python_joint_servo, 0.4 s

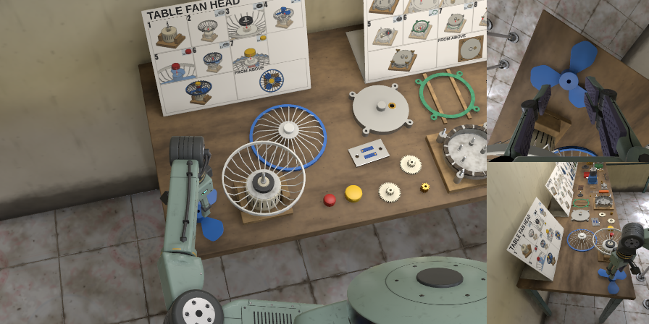R joints -87 109 91 102 -109 -85 46, 638 283 86, 0 0 -100, 87 49 0, 52. Torso joints 617. Base. Camera -34 299 1488, 47 -9 -88, -22 -97 -2
arm.servo_j([-1.511, 1.904, 1.593, 1.774, -1.894, -1.484, 0.809])
arm.gripper.move(0.052)
torso.move(0.617)
base.move(0.000, 0.000, 0.000)

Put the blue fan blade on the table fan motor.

arm.servo_j([-1.499, 1.858, 1.632, 1.786, -1.842, -1.453, 0.796])
